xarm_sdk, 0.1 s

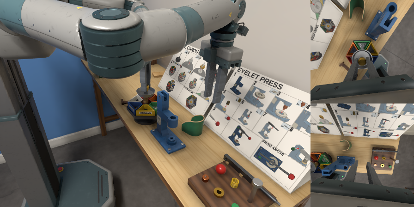R 649 -420 258, 0 0 -100, 18 -98 0, 34. L 488 -131 169, 0 0 -100, -59 -81 0, 30. Base. Camera 331 -933 574, 21 83 -52, 97 -24 1
right.set_servo_cartesian([649.1, -420.2, 257.7, -180.0, 0.0, 10.2])
right.set_gripper_position(224)
left.set_servo_cartesian([488.4, -131.2, 168.5, -179.9, -0.3, -36.0])
left.set_gripper_position(201)
base.move(0.0, 0.0, 0.0)

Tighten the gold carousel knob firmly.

right.set_servo_cartesian([649.3, -420.2, 257.6, -179.9, 0.0, 10.2])
left.set_servo_cartesian([488.4, -131.0, 167.5, -179.9, -0.2, -48.0])
left.set_gripper_position(166)
